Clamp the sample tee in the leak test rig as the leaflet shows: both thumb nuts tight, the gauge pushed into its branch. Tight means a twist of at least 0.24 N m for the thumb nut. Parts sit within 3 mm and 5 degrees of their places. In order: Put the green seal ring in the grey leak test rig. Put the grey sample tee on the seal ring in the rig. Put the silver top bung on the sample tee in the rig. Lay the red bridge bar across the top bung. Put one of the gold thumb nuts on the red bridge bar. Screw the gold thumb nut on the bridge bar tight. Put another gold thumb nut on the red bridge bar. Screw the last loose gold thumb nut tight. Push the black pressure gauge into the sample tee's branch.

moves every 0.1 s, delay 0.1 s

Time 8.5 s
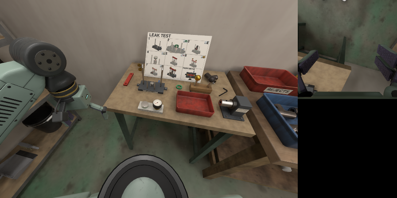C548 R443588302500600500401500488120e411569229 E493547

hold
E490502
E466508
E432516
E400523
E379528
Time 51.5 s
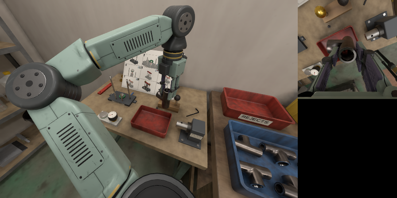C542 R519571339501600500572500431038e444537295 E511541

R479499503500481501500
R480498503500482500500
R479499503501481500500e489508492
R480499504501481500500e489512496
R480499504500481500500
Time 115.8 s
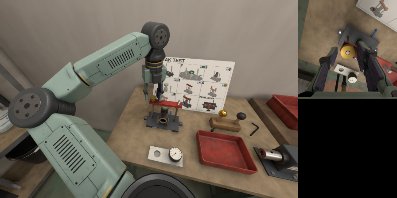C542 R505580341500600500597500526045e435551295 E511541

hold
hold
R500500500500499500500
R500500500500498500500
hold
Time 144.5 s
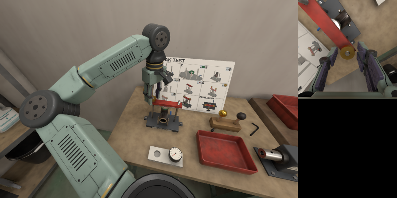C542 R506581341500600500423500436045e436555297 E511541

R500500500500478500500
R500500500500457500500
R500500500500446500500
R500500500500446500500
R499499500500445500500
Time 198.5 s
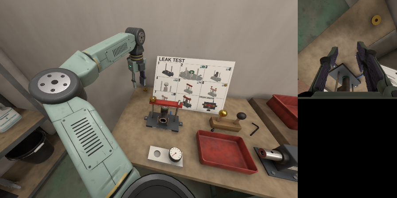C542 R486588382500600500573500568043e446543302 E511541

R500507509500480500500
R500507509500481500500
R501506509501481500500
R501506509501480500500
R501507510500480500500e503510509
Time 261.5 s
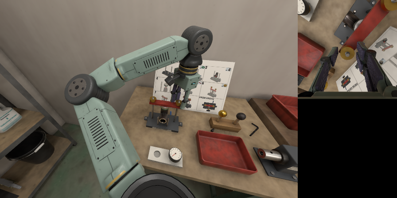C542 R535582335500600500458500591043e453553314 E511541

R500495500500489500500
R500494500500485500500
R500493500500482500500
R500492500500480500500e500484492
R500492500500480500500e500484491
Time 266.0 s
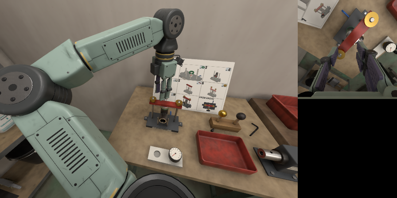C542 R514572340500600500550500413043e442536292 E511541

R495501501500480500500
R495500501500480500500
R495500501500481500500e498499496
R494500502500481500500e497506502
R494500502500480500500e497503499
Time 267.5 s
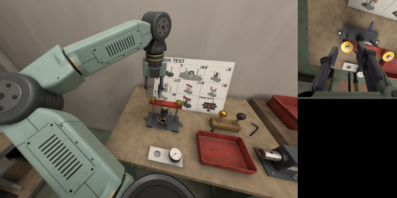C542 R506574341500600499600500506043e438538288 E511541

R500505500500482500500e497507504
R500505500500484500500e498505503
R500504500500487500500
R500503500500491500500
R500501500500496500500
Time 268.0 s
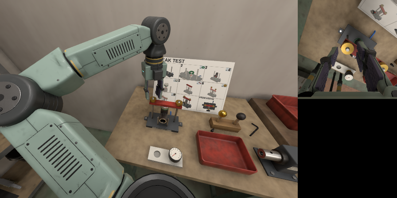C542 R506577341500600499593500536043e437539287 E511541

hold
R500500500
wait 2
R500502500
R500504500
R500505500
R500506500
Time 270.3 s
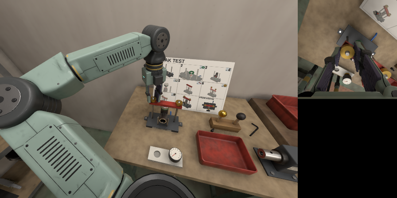C542 R506582341500600500592500538030e436541287 E511541

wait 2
R500500500500504500500
R500499500500506500500
R500499500500508500500
R500500500500499500500
hold
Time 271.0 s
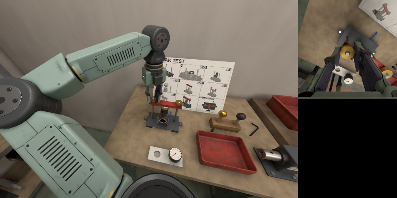C542 R506582341500600500594500533030e436541288 E511541

hold
hold
hold
R500500501500500500517
hold
hold
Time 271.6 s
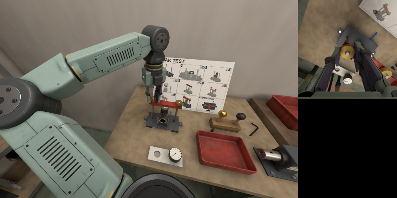C542 R506582341501600500593499536030e436541287 E511541

hold
hold
hold
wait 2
R500497500500502500522
R500495500500504500500
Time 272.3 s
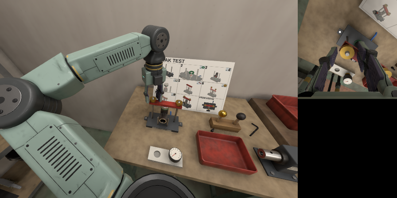C542 R506582341501600500593499536046e436541287 E511541

R500492500500507501500
R500490499500509501500
R501488499500511500500
R500487500500512500500
R500487500500512500500
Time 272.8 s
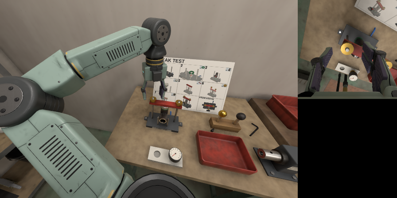C542 R506576341500600500598500519068e437541289 E511541

R500489500500511500500
R500491500500508500500
R500494500500505501500
R500497500500503501500
hold
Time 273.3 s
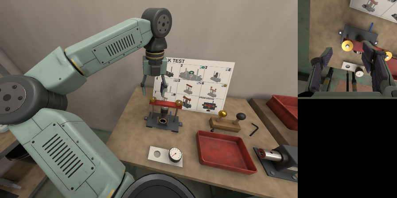C542 R506572341499600500600501506068e438541290 E511541

hold
hold
B496497501
B489492501
B480486502
R501499498500500500500 B472480503
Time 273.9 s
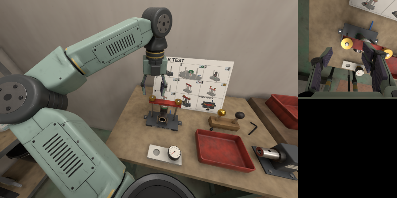C542 R506572341500600500600500505068e438541291 E511541

B466475504
B460470505
B455467505
R500499500 B449464506
B446461507
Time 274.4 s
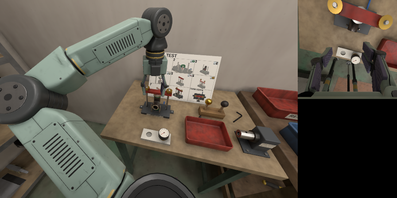C542 R506572341500600500600500505068e438541290 E511541

B444459507
B444459506
B444459506
B444460507
B448462507
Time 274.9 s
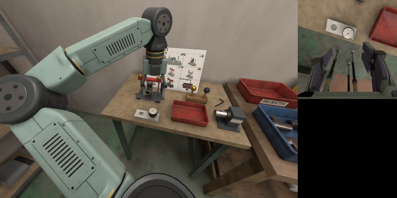C542 R506571341499600500600501505068e438541291 E511541

B451464506
B457468505
B462472504
B467477504
B474482503
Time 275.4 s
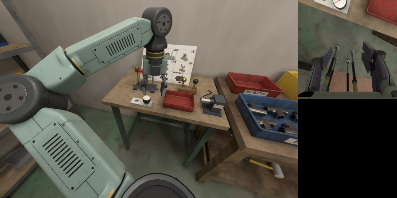C542 R506571341499600500600501505068e437541292 E511541

B482488502
B491493501
hold
hold
hold
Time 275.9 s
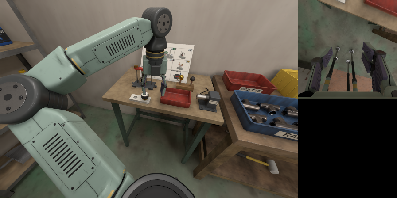C542 R506571341499600500600501505068e438541290 E511541

hold
hold
R498503506499501500500
R496505513499503500500
R494508521498505500500
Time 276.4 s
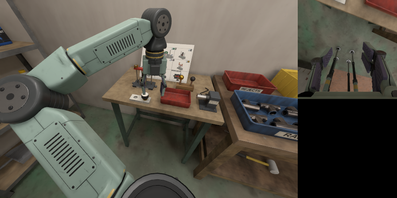C542 R505572343500600499600500504068e438541291 E511541

R492510527497507500500
R491513532497508501500
R490514535497508501500
R489515536497509501500
R488515536497509500500
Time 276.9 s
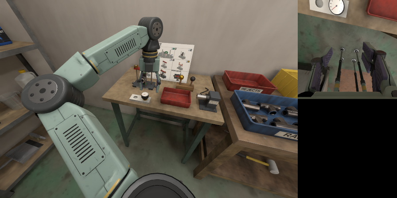C542 R500578359499600493600501491068e442546300 E511541

R489515537497509500500e517501518
R490515536497508501500e519498516
R491518534498508501500e518504518
R492524530498507501500
R495529521499504500500
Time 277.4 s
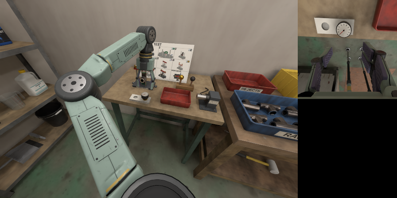C542 R495589379496599486597500474068e453550312 E511541

R499531512
R501525506
R501518503
R500509502
hold
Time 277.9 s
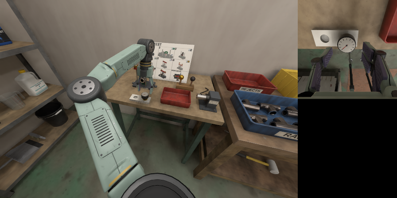C542 R495600382496599486596500473068e452556314 E511541

R500500500
hold
hold
R500502500
R500505500
R499508500
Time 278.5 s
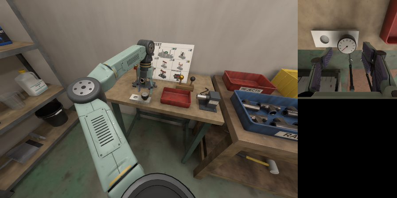C542 R494601383496599486596500473068e452556314 E511541

R499509501500501500500
R499511501
R500513500e498499498
R500512500e499495497
R500510500e499497498
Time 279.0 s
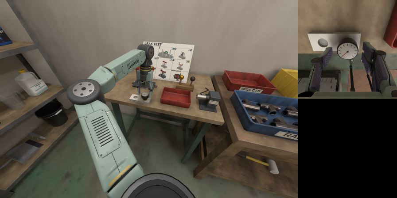C542 R494607383496599486596500472068e451558314 E511541

R500508500501500500500e499499499
R500506500
R500503500
hold
hold
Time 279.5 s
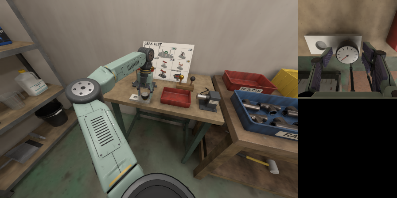C542 R494610383496599487596500472068e451557313 E511541

hold
R500500500500500500460
R500500500500500500460
R500500500500500500460
R500500500500500500460
R500500500500500500460
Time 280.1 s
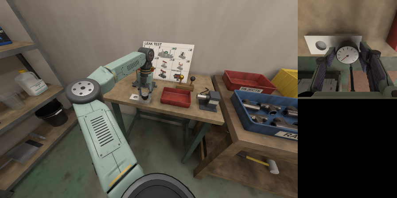C542 R494610383496599487596500472051e451557313 E511541

R500500500500500500490
R500500500500500500490
R500500500500500500490
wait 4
R500495500
R500490500
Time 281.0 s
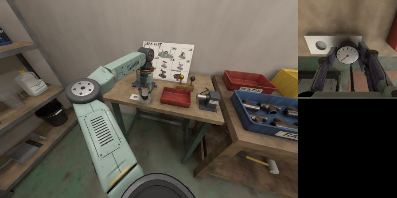C542 R494610383496599487596500473048e451557313 E511541

R500483500
R500479500
R498479502500499500500
R496481504502499500500
R496488504507500498500
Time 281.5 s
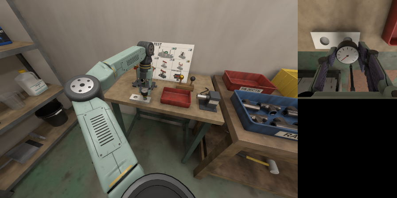C542 R494600383497599487596500473048e452552313 E511541

R497494503511500497500
R497498503513500496500
R498498504513500496500
R498499504513500496500
R498498503512500496500
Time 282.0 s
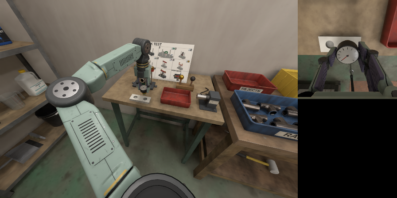C542 R492598385501600506596500473048e445552306 E511541

R497499504513500496500
R497500504513500496500
R496500504512500496500
R496499504513500496500
R496500504513500497500
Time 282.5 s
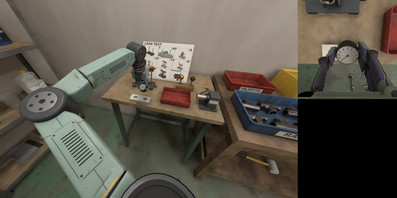C542 R491598387508595529596500473048e435555296 E511541

R497500504513500497500
R497500504513500496500
R496500504513500496500
R496500504513500496500
R496500504513500496500
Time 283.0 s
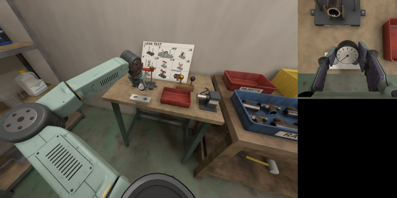C542 R489598389514585550596500473048e427560287 E511541

R496500504512500496500
R496499504512500496500
R497500504513500497500
R497500504513500497500
R496500503513501496500
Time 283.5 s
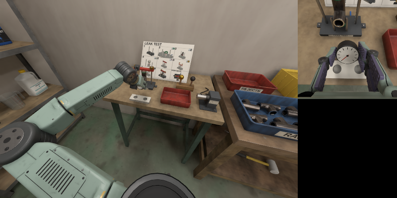C542 R487598392519570569596500474048e421569279 E511541

R496500503513501496500
R497500503513500496500
R497500504513500497500
R497501504513500497500
R497502503513500496500
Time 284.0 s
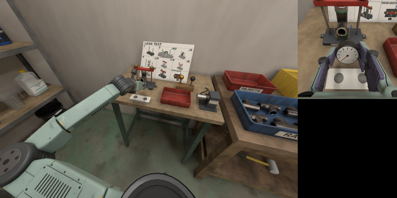C542 R485598394523551583596500473048e418582271 E511541

R497501503513500496500
R496502504513500496500
R495508506513500496500
R495513508513500497500
R495514509511500497500
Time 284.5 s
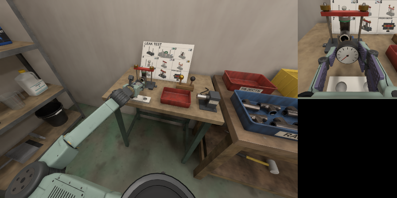C542 R483600396526528592596500473048e419603266 E511541

R497513510509500497500
R499508510
R503502509502500500500
R502499506
hold
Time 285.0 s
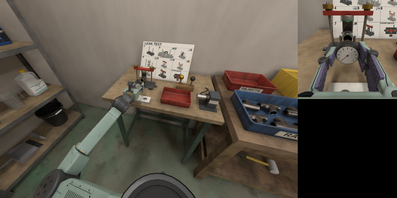C542 R482605401527515595596500473048e424618266 E511541

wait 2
R500500500
R500500501
R501500502
R501499503501500499500
R501499503
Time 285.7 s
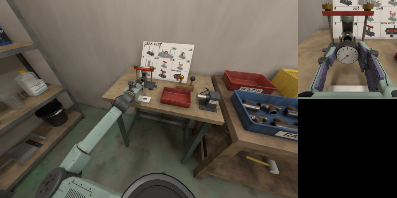C542 R483605402527515595596500473048e424618267 E511541

R501500502e500499501
R501500502
R500500502
R500500503
R501499503
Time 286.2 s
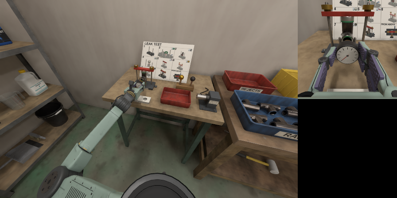C542 R483605404527514595596500473048e425618268 E511541

R501499502
R501499502
R501500502
R501500503
R500500503
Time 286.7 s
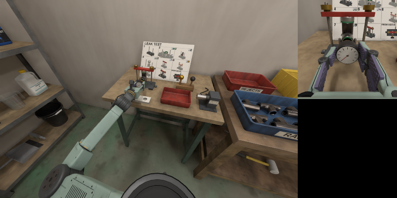C542 R484605405527514595596500473048e425618269 E511541

R500500503
R500500502
R501499502
R501499502
R501500503
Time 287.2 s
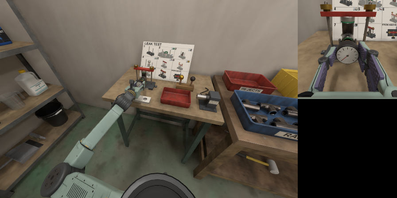C542 R484605406527514595596500473048e426618271 E511541

R501500503
R502500502
R501500502
R501500503
hold
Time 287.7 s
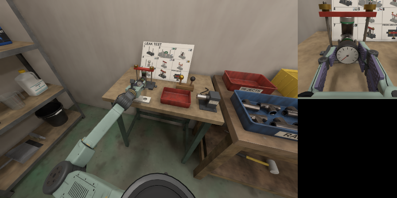C542 R484605408527514595596500473048e426618272 E511541

R500500502
R501500503
R501500503
R501500503
R501500502
